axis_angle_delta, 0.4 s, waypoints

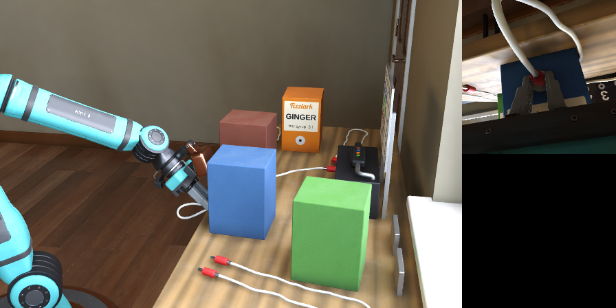R 547 34 53, 68 -23 -69, 32 95 0, 20. Base. Camera 582 -1279 717, 2 93 -37, 100 -3 -2

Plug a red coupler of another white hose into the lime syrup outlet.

position: 0.2 0.0 0.1; rotation: 0.01 0.00 1.00 0.5; gripper: 3.3
base: 0.0 0.0 0.0
